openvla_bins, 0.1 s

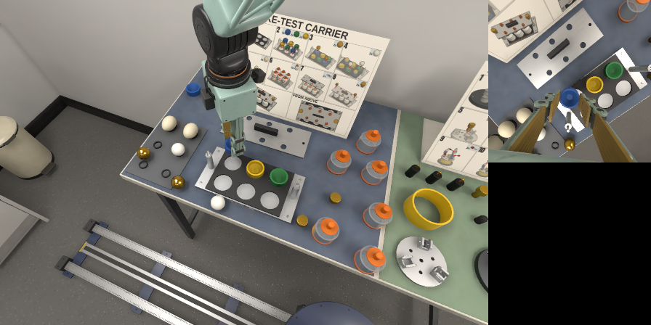R -31 -60 726, 0 50 86, 38 80 -47, 50. Base. Camera 680, 0 -52 -86

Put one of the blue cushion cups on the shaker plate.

128 136 132 128 128 128 67 128 128 128
